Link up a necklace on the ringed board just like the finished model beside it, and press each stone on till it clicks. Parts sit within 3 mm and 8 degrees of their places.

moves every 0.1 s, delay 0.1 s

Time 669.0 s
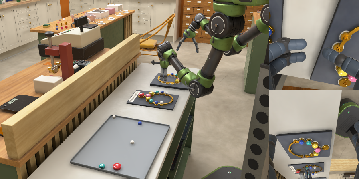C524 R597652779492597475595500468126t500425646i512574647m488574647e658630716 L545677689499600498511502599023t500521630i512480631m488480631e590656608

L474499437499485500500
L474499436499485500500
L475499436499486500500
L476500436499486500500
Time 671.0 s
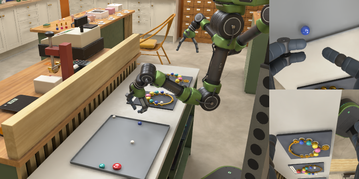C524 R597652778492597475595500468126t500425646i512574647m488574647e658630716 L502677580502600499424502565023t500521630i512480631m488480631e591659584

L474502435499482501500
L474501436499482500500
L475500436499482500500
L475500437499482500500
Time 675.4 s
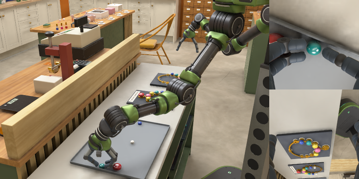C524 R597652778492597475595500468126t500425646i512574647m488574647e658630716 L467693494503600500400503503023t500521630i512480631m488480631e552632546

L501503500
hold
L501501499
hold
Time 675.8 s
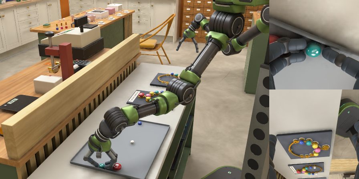C524 R597652778492597475595500468126t500425646i512574647m488574647e658630716 L467694494502600500400502503023t500521629i512480631m488480631e552631546

L502501499t500501500
L501499500
hold
L501499500t500501501
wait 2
Lt500501501
L502499499
L502500499
Lt500495500i500505500m500505500
L501500499
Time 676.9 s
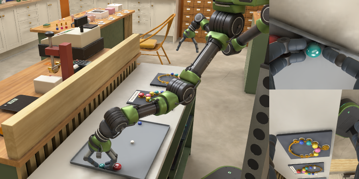C524 R597652778492597475595500468126t500425646i512574647m488574647e658630716 L467694494502600500400502503024t500521630i512480631m488480631e552631545

Lt500495500i500505500m500505500
L501500499t500501500i500505500m500501500
Lt500499499i500501499m500501499
Lt500498499i500501499m500502499
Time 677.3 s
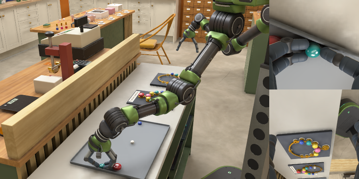C524 R597652778492597475595500468126t500425646i512574647m488574647e658630716 L467694493502600500400502503017t500518630i512485631m488483631e552631545

hold
hold
hold
hold
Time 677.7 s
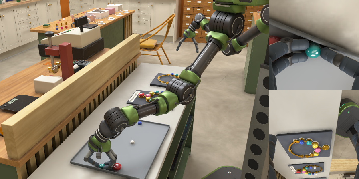C524 R597652778492597475595500468126t500425646i512574647m488574647e658630716 L467694493502600500400502503016t500517629i512484631m488484631e552631545

Lt500497499i500502499
L502502500
L502503500
Lm500503499
L502503500
L502504500
hold
L502504500
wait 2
L502501500
L502498500
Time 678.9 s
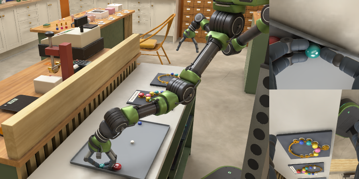C524 R597652778492597475595500468126t500425646i512574647m488574647e658630716 L467694493502600500400502503016t500517629i512484630m488484631e552631545

L502497501
L502497503
L505497515
L510497528500501500500
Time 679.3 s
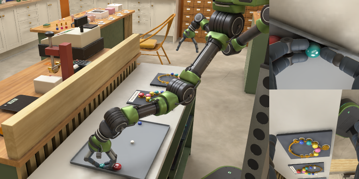C524 R597652778492597475595500468126t500425646i512574647m488574647e658630716 L468693494502600500400502503016t500517629i512484631m488484631e553632546

L520498538500504500500
L530499539500506500500
L541500528500508500500
L548500516501509500500
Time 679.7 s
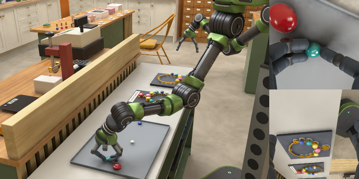C524 R597652779492597475595500468126t500425646i512574647m488574647e658630717 L478693508502600499401502510016t500517629i512484631m488484631e563644556

L552500506501509500500
L555501502501509500500
L555501500500509500500
L555500499500510500500
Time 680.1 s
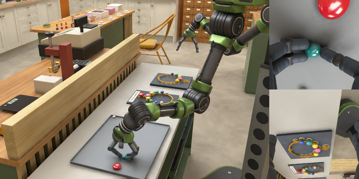C524 R597652778492597475595500468126t500425646i512574647m488574647e658630716 L497694509501600499402502521016t500517629i512484631m488484631e576651561

L555495498500509499500
L554491498501509499500
L552492498501506499500
L547495498501504499500
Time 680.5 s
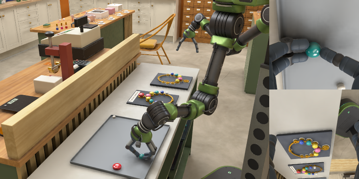C524 R597652778492597475595500468126t500425646i512574647m488574647e658630716 L513691509502600499405502530016t500517629i512484631m488484631e586655565

L534498498
L521498498500501500500
L510499499
hold
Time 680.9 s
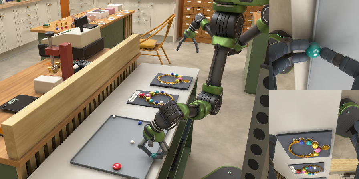C524 R597652778492597475595500468126t500425646i512574647m488574647e658630716 L522691508501600499405502532016t500517629i512484631m488484631e590657568

hold
L501500500500500499500
hold
hold
hold
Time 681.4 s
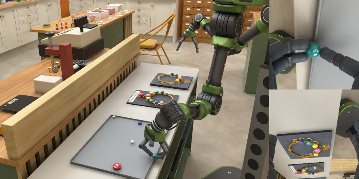C524 R597652778492597475595500468126t500425646i512574647m488574647e658630716 L522691508502600499405503532016t500517629i512484631m488484631e590657568

L500499500
L499499500
L499500500
hold
L501501499
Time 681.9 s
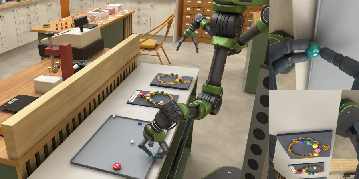C524 R597652778492597475595500468126t500425646i512574647m488574647e658630716 L522691508503600499405503532016t500517629i512484631m488484631e590657568

hold
L501501499
L501502500
L501499500
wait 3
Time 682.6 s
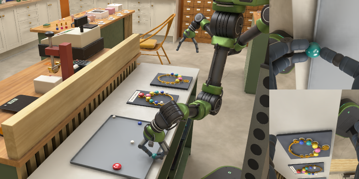C524 R597652778492597475595500468126t500425646i512574647m488574647e658630716 L522691508503600499405503532016t500517629i512484631m488484631e590657568

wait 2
Lt500498499m500502499
Lt500499500i500501500m500501500
Lt500501500i500499500m500499500
Lt500502500i500498500m500498500
hold
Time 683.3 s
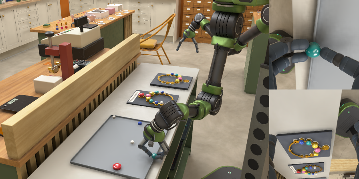C524 R597652778492597475595500468126t500425646i512574647m488574647e658630716 L522691508502600499405503532018t500518629i512483631m488483631e590657568

hold
Li500499500m500499500
hold
L501500499
L501501499t500501500
L501501499500500499500
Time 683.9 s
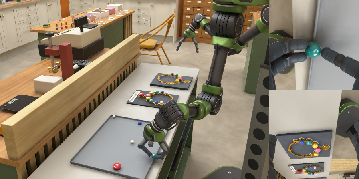C524 R597652778492597475595500468126t500425646i512574647m488574647e658630716 L522691508503600499405503532020t500519629i512482631m488482631e590657567

L500502500499500498500
L500502500499500497500
L500502500499500497500
L501501500
